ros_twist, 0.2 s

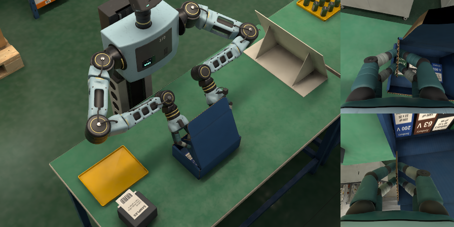R 466 -116 966, 72 -3 -70, 11 99 7, 0, tips 19 -6 130, 19 6 130, -19 7 130, -19 -6 130. L 460 108 967, 71 5 -70, 14 -99 7, 0, tips 19 7 130, 19 -6 130, -19 -7 131, -19 6 130. Base. Camera 1189 -815 2500, -47 39 -80, 65 76 -1

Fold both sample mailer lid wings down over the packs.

right_twist: {linear: {x: 0.000, y: 0.000, z: 0.000}, angular: {x: 0.00, y: 0.00, z: 0.00}}
right_gripper: {position: 0.000}
right_thumb: {thumb_x: 0.000, thumb_y: 0.000, thumb_z: 0.000}
right_index: {index_x: 0.000, index_y: 0.000, index_z: 0.000}
right_middle: {middle_x: 0.000, middle_y: 0.000, middle_z: 0.000}
right_ring: {ring_x: 0.000, ring_y: 0.000, ring_z: 0.000}
left_twist: {linear: {x: -0.002, y: -0.002, z: -0.002}, angular: {x: 0.00, y: 0.00, z: 0.00}}
left_gripper: {position: 0.000}
left_thumb: {thumb_x: 0.000, thumb_y: 0.000, thumb_z: 0.000}
left_index: {index_x: 0.000, index_y: 0.000, index_z: 0.000}
left_middle: {middle_x: 0.000, middle_y: 0.000, middle_z: 0.000}
left_ring: {ring_x: 0.000, ring_y: 0.000, ring_z: 0.000}
cmd_vel: {linear: {x: 0.000, y: 0.000}, angular: {z: 0.00}}
